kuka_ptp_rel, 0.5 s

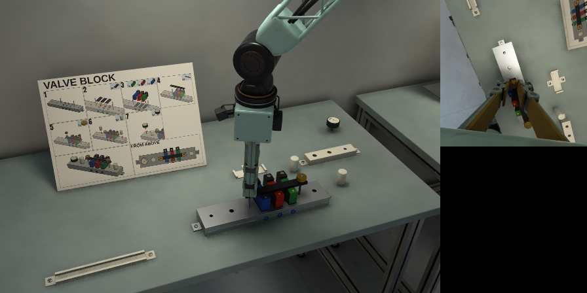R joints 39 30 113 0 37 168, 560 -432 106, 0 0 -100, -45 -89 0, 24. Torso joints 24. Camera 928 338 823, -28 -76 -58, -94 34 1

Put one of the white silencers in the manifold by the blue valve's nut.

PTP_REL {A1 -0.01, A2 -0.43, A3 0.13, A4 -0.04, A5 0.00, A6 0.13}
GRIP(39.3)
